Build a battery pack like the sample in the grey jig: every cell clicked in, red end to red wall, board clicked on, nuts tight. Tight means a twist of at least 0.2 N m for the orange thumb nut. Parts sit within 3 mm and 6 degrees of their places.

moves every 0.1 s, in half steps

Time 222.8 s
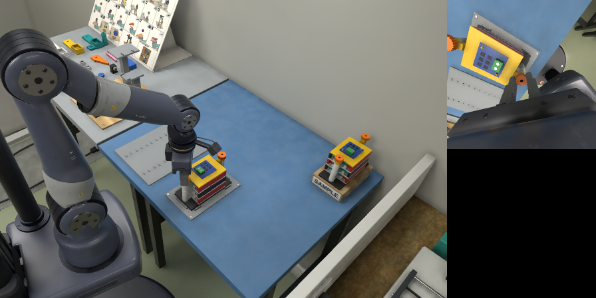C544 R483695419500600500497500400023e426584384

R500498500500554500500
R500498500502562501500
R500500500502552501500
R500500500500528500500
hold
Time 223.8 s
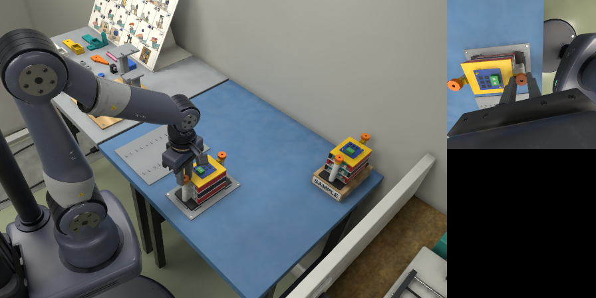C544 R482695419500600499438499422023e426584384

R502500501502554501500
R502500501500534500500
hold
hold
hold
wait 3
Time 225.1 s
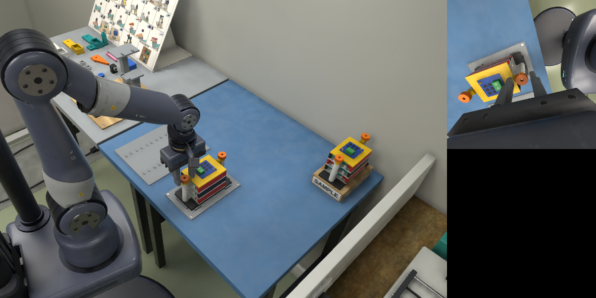C544 R483694420500600500423500436036e426584384

R500492500
R500478500500496500500
R507464505500484500500
R518458514500462500500
R527462524500442500500
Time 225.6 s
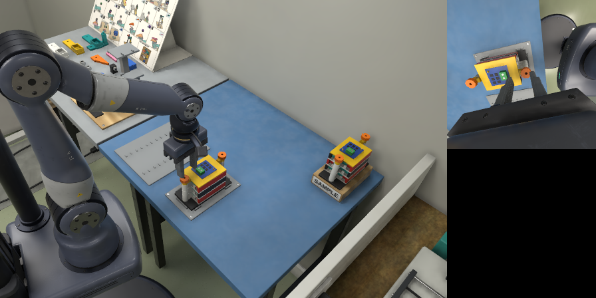C544 R485687422500600500437500422036e424584383

R531478529499432502500
R533490529499428502500
R535500530500426500500
R533504529501428498500
R533506529500426500500
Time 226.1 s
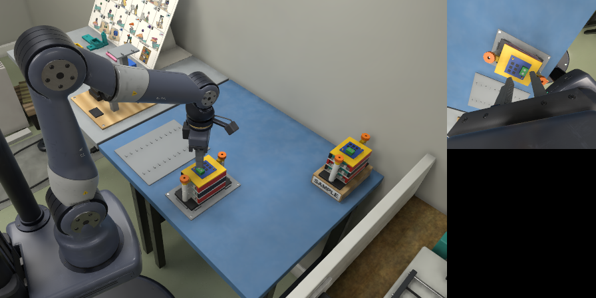C544 R494685430500600500500500400036e432584389

R532506531500426500500
R534508532500426500500
R533510529500426500500
R533512529500426500500
R533516529503428499500
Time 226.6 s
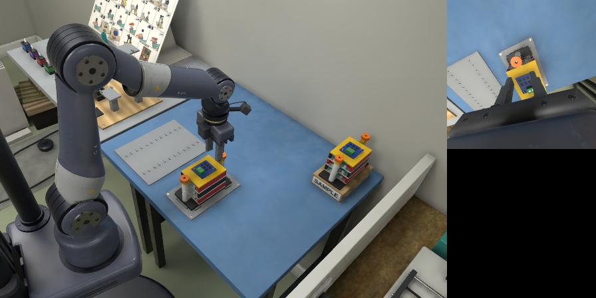C544 R503688439500600499564500423036e442587396

R531522529503430499500
R525526522500444500500
R518528514500462500500
R508524506501482498464
hold
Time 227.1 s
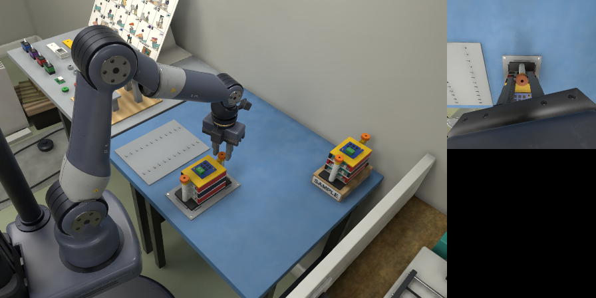C544 R508695444500600500588500452026e450590402

hold
hold
hold
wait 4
R498498499500532500500
R498498499500564500500
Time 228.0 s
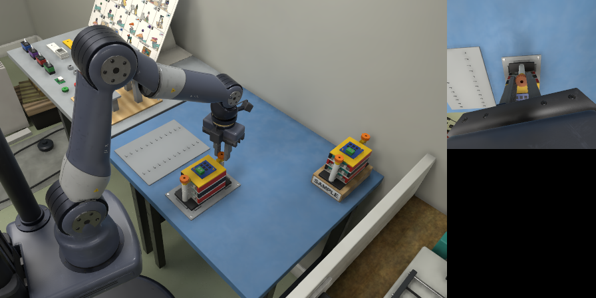C544 R508695444500600500579500439022e450590402

R498498499500578500500
R498498499500580500500
R498498499502586501500
R498498499502592501500
R498498499502592501500
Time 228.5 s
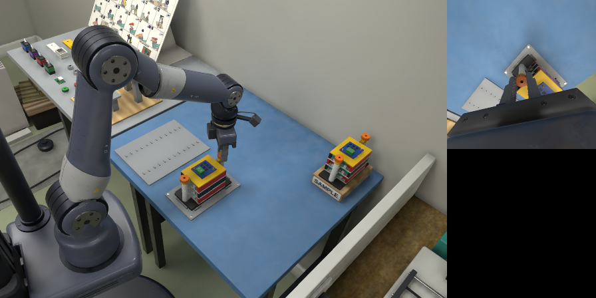C544 R508695443500600499513499401022e450590402

R497498501502594501500
R497498501502596501500
R497498501502594501500
R497498501502596501500
R497498501502590501500
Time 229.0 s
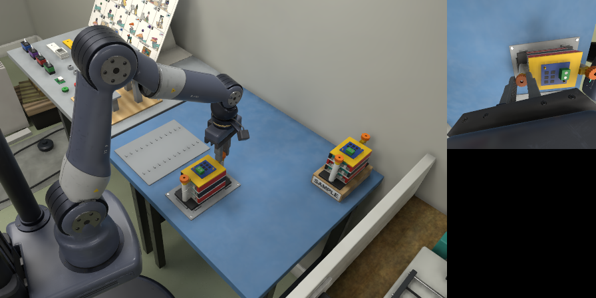C544 R508695443500600499434499425023e450590402

R499498502502558501500
R499498502502524501500
hold
hold
R499498502501504498515
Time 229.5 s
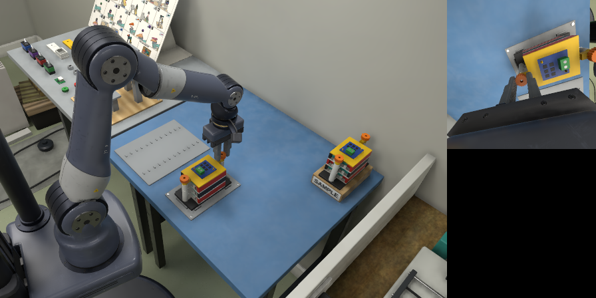C544 R508695443500600499422499437023e450590402

R499498502501504498513
R500498500500502500500
hold
R501498498
R499486497
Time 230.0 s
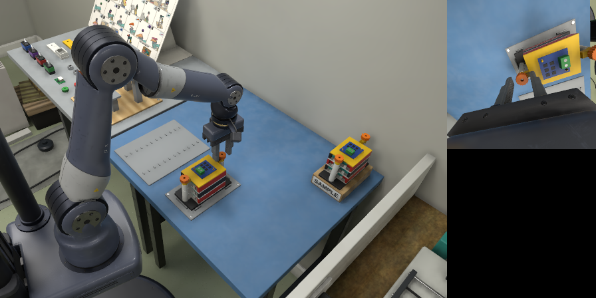C544 R508695444500600499422499438036e450590402

R499468497500500500534
R495442496
R489424491
R478418484
R470422478
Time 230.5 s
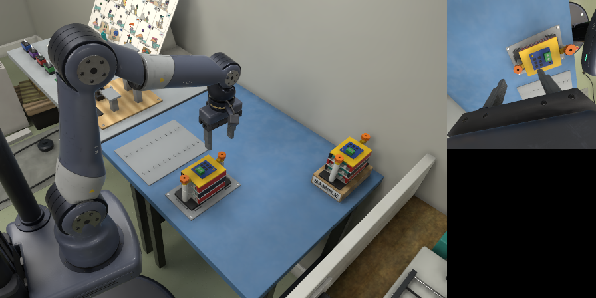C544 R505677441500600499422500438070e443587397

R465424474
R465430474
R472446479
R480464485
R492484492
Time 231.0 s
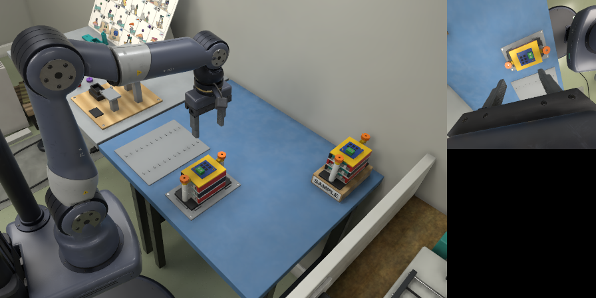C544 R498663436500600500422500438070e431584388

R499494497
hold
hold
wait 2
R499502497
hold
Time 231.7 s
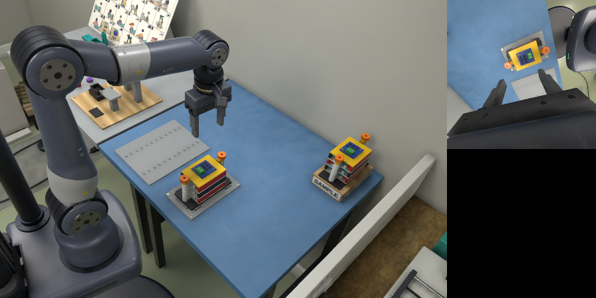C544 R498663436500600499422499438070e431584388

hold
hold
hold
hold
hold
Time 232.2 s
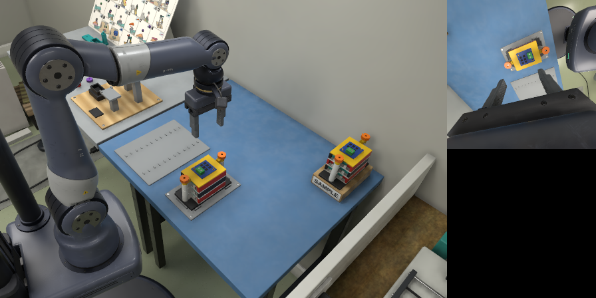C544 R498663436500600499422499438070e431584388

hold
hold
hold
hold
hold
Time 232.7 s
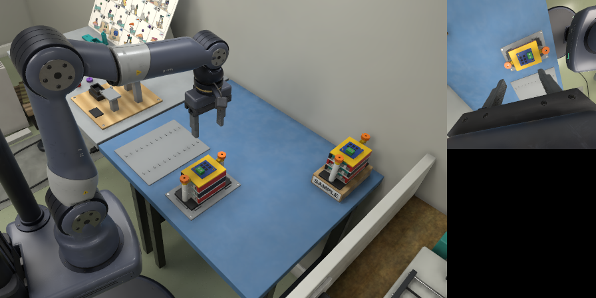C544 R498663436500600499422499438070e431584388

done
